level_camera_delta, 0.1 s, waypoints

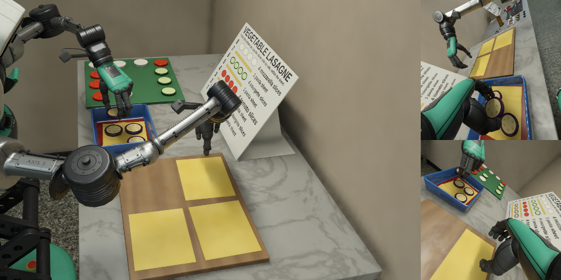R 24 662 931, 0 100 0, -22 0 98, 56, tips 15 11 124, 21 82 125, 4 82 125, -13 83 122, -28 84 109. L -238 669 1079, 0 100 0, -76 0 65, 47, tips 15 -14 124, 24 -75 125, 6 -76 125, -10 -42 56, -22 -42 51. Base. Camera 771, 4 57 82, 100 -6 0

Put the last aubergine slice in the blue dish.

R500500500t500500500i500501500m500499500r500500500 L500520470499493501486t501491499i500504499m500504499r500500500l501501500 B500500499
